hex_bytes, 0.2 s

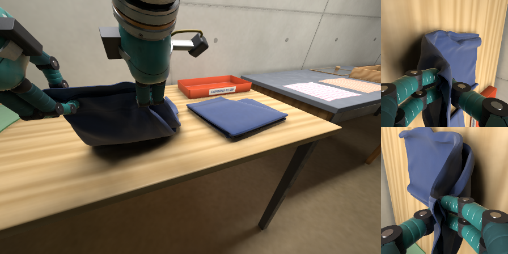R -89 93 273, -29 74 61, 32 67 -67, 0, tips 0 -10 146, 12 4 146, -12 5 147. L -216 86 232, -15 73 66, -17 -68 71, 0, tips 0 5 146, 12 -13 146, -12 -10 148. Base. Head -20 32. Camera 265, 0 53 85, 100 0 0

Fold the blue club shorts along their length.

8106527348568117EAFFF8008008008008008008008008008159AE7377BD8147F0FFF800800800800800800800800800800800800800800
